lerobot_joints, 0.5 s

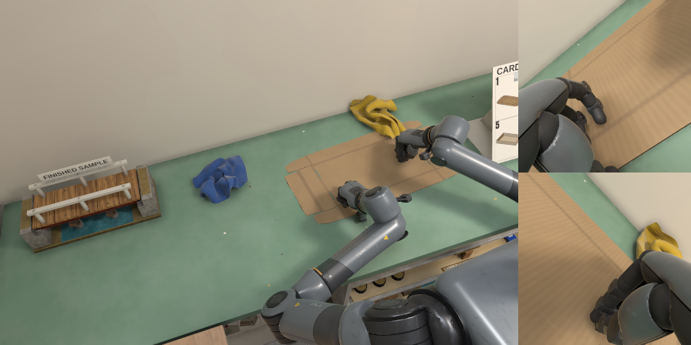R joints 18 42 -26 110 30 -69 28, 595 -221 18, 1 0 -100, 98 20 1, 0, tips 15 46 122, 24 50 124, 6 50 124, -13 52 121. L joints 34 33 -65 115 3 -85 77, 511 8 2, 9 0 -100, -100 0 -9, 30, tips 17 -15 108, 27 -78 109, 6 -44 75, -13 -40 67. Torso joints 656. Camera -50 464 1027, 60 -19 -77, -38 -92 -7
{"right_j1.pos": 17.7, "right_j2.pos": 42.4, "right_j3.pos": -25.6, "right_j4.pos": 109.9, "right_j5.pos": 30.3, "right_j6.pos": -68.8, "right_j7.pos": 28.0, "right_grip.pos": 0, "right_thumb_x.pos": 15.0, "right_thumb_y.pos": 45.7, "right_thumb_z.pos": 121.5, "right_index_x.pos": 23.8, "right_index_y.pos": 50.4, "right_index_z.pos": 124.4, "right_middle_x.pos": 5.6, "right_middle_y.pos": 50.4, "right_middle_z.pos": 124.0, "right_ring_x.pos": -13.0, "right_ring_y.pos": 51.8, "right_ring_z.pos": 121.1, "left_j1.pos": 33.9, "left_j2.pos": 32.7, "left_j3.pos": -64.6, "left_j4.pos": 114.8, "left_j5.pos": 3.5, "left_j6.pos": -85.3, "left_j7.pos": 77.1, "left_grip.pos": 31, "left_thumb_x.pos": 17.4, "left_thumb_y.pos": -14.6, "left_thumb_z.pos": 108.1, "left_index_x.pos": 26.8, "left_index_y.pos": -78.0, "left_index_z.pos": 108.8, "left_middle_x.pos": 5.6, "left_middle_y.pos": -43.9, "left_middle_z.pos": 75.0, "left_ring_x.pos": -13.1, "left_ring_y.pos": -40.2, "left_ring_z.pos": 66.7, "t1.pos": 655.7}

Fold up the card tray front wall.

{"right_j1.pos": 17.7, "right_j2.pos": 42.3, "right_j3.pos": -26.1, "right_j4.pos": 109.2, "right_j5.pos": 30.2, "right_j6.pos": -68.6, "right_j7.pos": 27.8, "right_grip.pos": 0, "right_thumb_x.pos": 22.2, "right_thumb_y.pos": 77.4, "right_thumb_z.pos": 102.6, "right_index_x.pos": 21.8, "right_index_y.pos": 29.0, "right_index_z.pos": 112.5, "right_middle_x.pos": 5.6, "right_middle_y.pos": 40.1, "right_middle_z.pos": 118.9, "right_ring_x.pos": -13.5, "right_ring_y.pos": 52.4, "right_ring_z.pos": 121.1, "left_j1.pos": 34.4, "left_j2.pos": 32.5, "left_j3.pos": -64.1, "left_j4.pos": 113.9, "left_j5.pos": 4.0, "left_j6.pos": -84.8, "left_j7.pos": 76.8, "left_grip.pos": 31, "left_thumb_x.pos": 17.7, "left_thumb_y.pos": -15.4, "left_thumb_z.pos": 108.0, "left_index_x.pos": 27.2, "left_index_y.pos": -78.1, "left_index_z.pos": 108.5, "left_middle_x.pos": 5.6, "left_middle_y.pos": -43.9, "left_middle_z.pos": 75.2, "left_ring_x.pos": -13.1, "left_ring_y.pos": -40.2, "left_ring_z.pos": 66.8, "t1.pos": 655.2}
